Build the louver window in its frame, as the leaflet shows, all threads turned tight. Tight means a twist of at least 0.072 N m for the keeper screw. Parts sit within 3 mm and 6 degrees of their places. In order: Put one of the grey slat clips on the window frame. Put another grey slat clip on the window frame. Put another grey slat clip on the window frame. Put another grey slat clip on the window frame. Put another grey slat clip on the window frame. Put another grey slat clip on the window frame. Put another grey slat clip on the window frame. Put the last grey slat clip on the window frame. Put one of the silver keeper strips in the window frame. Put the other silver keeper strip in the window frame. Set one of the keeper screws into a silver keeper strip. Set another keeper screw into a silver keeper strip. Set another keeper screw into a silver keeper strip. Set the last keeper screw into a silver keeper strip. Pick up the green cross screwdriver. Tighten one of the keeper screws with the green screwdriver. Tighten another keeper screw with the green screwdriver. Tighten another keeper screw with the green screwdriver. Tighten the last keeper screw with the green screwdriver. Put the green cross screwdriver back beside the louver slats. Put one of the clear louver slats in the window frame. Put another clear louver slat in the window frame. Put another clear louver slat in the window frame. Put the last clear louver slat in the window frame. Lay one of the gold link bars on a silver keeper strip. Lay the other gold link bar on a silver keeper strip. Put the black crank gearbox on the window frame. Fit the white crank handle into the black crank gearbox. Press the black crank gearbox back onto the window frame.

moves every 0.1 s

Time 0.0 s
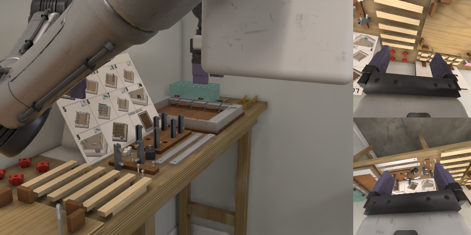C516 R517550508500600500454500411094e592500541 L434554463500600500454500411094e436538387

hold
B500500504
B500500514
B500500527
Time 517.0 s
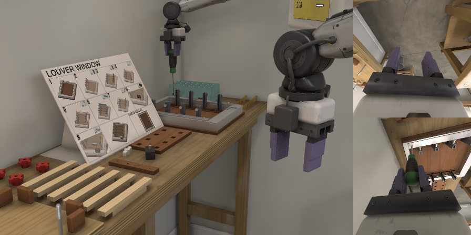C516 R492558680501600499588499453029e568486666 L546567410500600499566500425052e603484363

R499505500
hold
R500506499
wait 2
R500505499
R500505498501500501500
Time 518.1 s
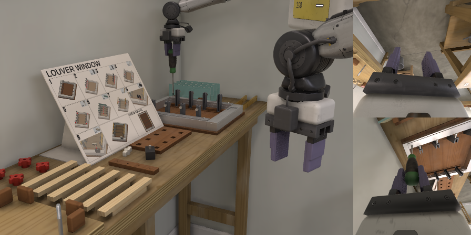C516 R491558680501600499578499438029e568487666 L546567410500600500566500425052e603484363

R501504500500543501500
R502504500500546501500
R501504500500546500500
R501504499500546500500
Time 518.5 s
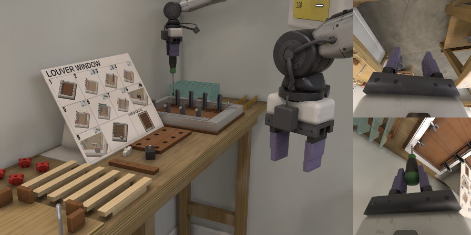C516 R492558680499600499526500403029e568485666 L546567410500600499566500425052e603484363

R501504498500545500500
R502504500499546500500
R502504499499546500500
R502504498499546500500
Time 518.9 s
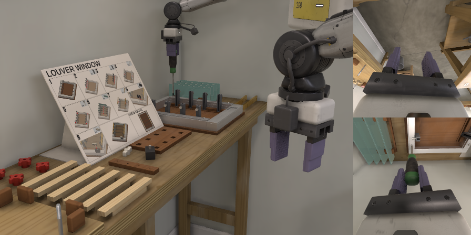C516 R492558680498600500461499408029e568485666 L546567410500600500566500425052e603484363

R502504498499546500500
R502505499498546500500
R501505498498546500500
R501505496499546500500
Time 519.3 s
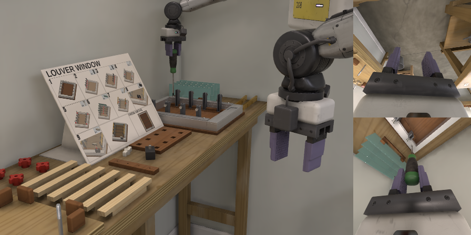C516 R492558681498600501413499451029e569484666 L546567410500600500566500425052e603484363

R501504496499546500500
R502505498498546501500
R501505499498546501500
R500504498499542500500
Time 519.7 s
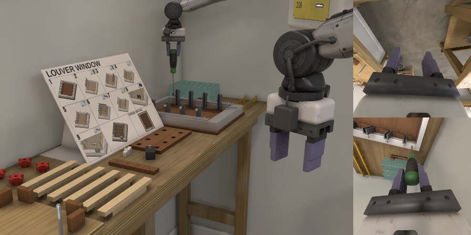C516 R492558680498600501401498515029e569484666 L546567410500600500566500425052e603484363

R500504496500535500500
R500504499499525500500
R501504500499513500500
hold
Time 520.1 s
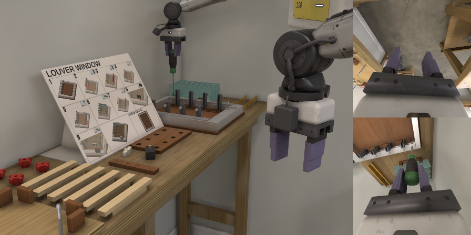C516 R492558680499600501413499549029e568485666 L546567410500600499566500425052e603484363

hold
hold
R501504498500501500509
hold
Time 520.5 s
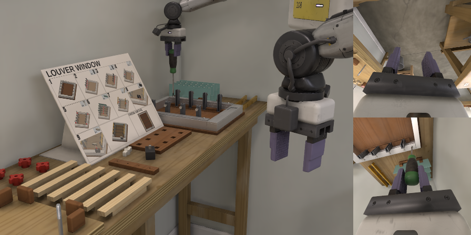C516 R492558680499600501414498550029e569484666 L546567410500600499566500425052e603484363

hold
R501504500499500500500
R502504500
hold
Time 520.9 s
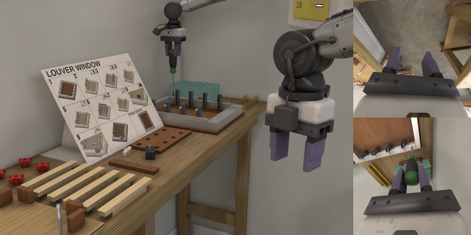C516 R492558680498600501413498550029e569484666 L546567410500600499566500425052e603484363

R501504500500501499500
hold
R501505501499500499500
R501506501
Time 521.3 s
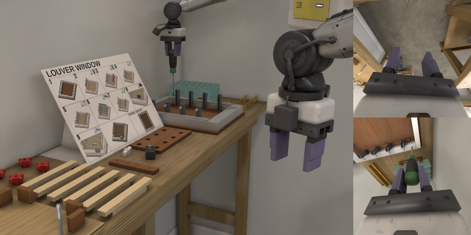C516 R492558681499600500413499550030e568485666 L546567410500600499566500425052e603484363

hold
R501507498
R501508499
hold
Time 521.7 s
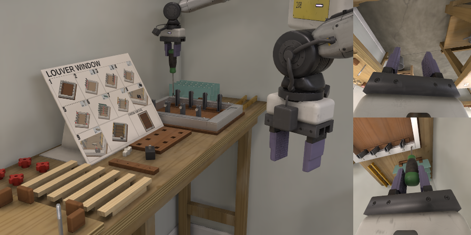C516 R492558681499600500413499550030e568486666 L546567410500600500566500425052e603484363

R502509498
R502509498
R502510499
R502509499
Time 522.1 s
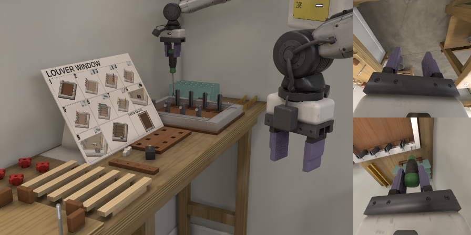C516 R492559681499600500413499550030e568487666 L546567410500600500566500425052e603484363

hold
R502508498
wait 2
R502507498500501499490
hold
R503506497
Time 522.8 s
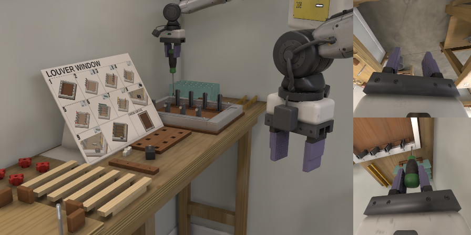C516 R492559681500600500414500550029e568487666 L546567410500600500566500425052e603484363

hold
R503505498
hold
hold
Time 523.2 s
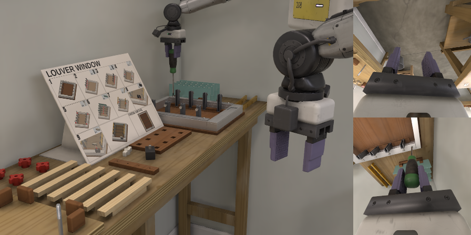C516 R492559680499600500414499550029e568486666 L546567410500600500566500425052e603484363

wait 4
R502504499499499499500
R502503499499497499500
R502502499499497499500
R502500499
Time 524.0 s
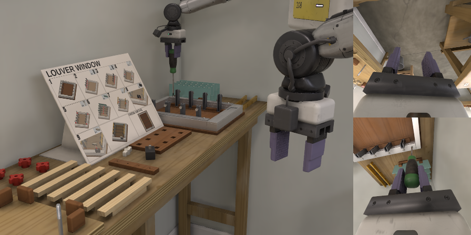C516 R492559680499600500412499547029e568486666 L546567410500600499566500425052e603484363

hold
R501498499
hold
R501498500
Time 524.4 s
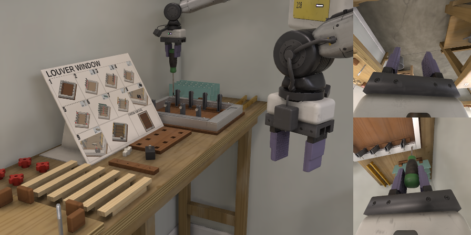C516 R492559680499600500412500547029e568486666 L546567410500600499566500425052e603484363

R500499499500500499500
hold
R500500500
hold
hold
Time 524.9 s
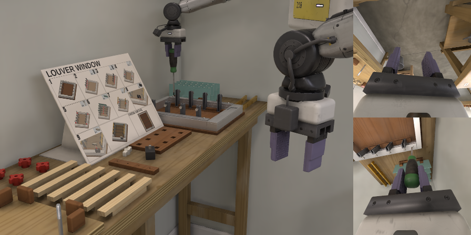C516 R492559680500600500412500547029e568486666 L546567410500600499566500425052e603484363

hold
R501498499501498500500
R501497499501496500500
R500497501500497500500
R500498502499497500500
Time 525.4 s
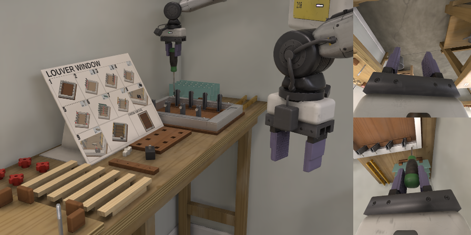C516 R492558680500600500410500544029e568485666 L546567410500600499566500425052e603484363

R500498500500490500500
R500499500500480500500
R499500500500468500500
R499500500500459500500
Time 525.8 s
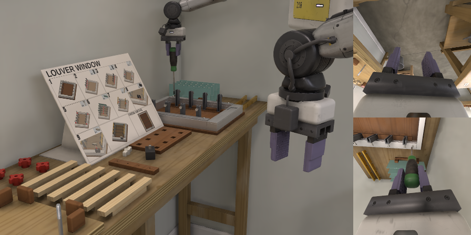C516 R492557680500600500403500524029e568485666 L546567410500600499566500425052e603484363

R499500500500455500500
R499500501500454500500
R500500501500453500500
R500500500500453500500
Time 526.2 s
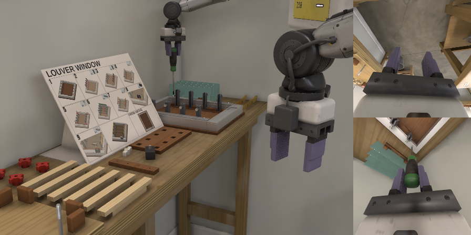C516 R492557680500600500413500451029e568485666 L546567410500600499566500425052e603484363

R500500500500454500500
R500500500500454500500
R500499500500453500500
R500499500500453500500
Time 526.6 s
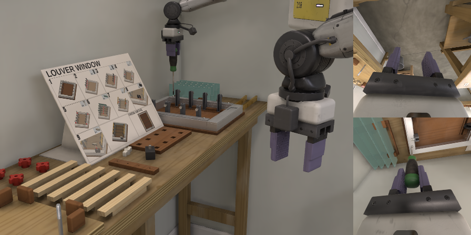C516 R492558680500600500455500410029e568485666 L546567410500600499566500425052e603484363

R500500500500454500500
R500500501500454500500
R500500501500453500500
R499501500500453500500
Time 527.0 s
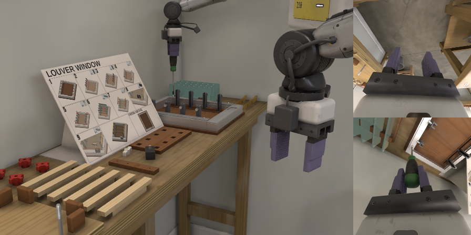C516 R492557680500600500531500405029e568485666 L546567410500600499566500425052e603484363

R499501500500454500500
R500500500500455500500
R500500499501463500500
R500500501500473500500
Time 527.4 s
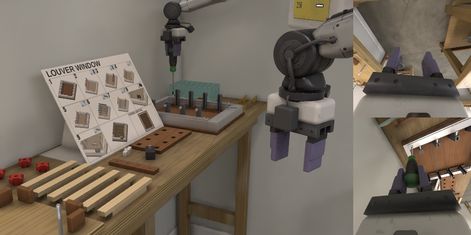C516 R492558680500600500581500442029e568485666 L546567410500600499566500425052e603484363

R500500500500485500500
hold
hold
hold
R500501500
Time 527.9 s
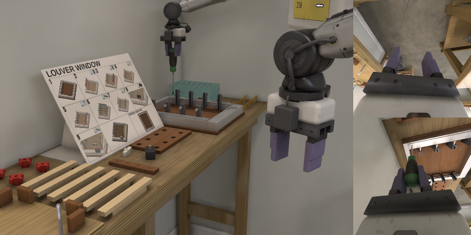C516 R492558680500600500588500453029e568485666 L546567410500600499566500425052e603484363

R501502501
R501504501
R501504500
R500504500
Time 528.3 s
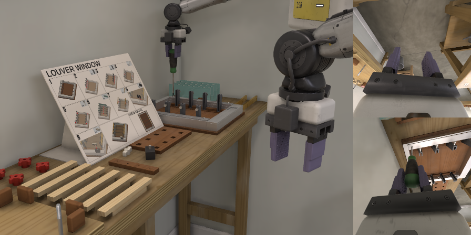C516 R492559680500600500588500453029e568486666 L546567410500600499566500425052e603484363

R500503500
R500504501500503500500
R502504501500509501500
R502504499501516501500
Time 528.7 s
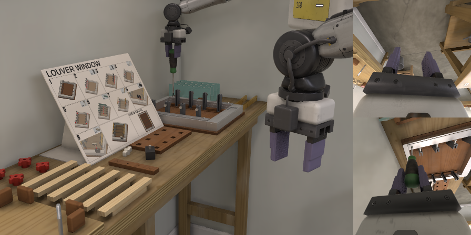C516 R492559681500600499585500448029e568486666 L546567410500600499566500425052e603484363

R500504499501523500500
R499503499501527499500
R500503499501529500500
R502504499501529501500
